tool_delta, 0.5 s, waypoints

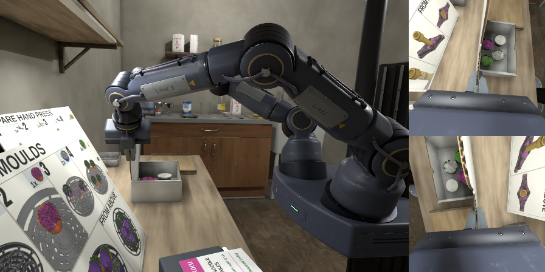R -244 173 1020, 3 96 -26, -99 0 -10, 3. L -201 189 730, -11 81 58, 98 0 19, 3. Base. Camera 346, 1 17 99, 100 -3 0

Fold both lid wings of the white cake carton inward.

R501488500492500528502 L500510500518500476502
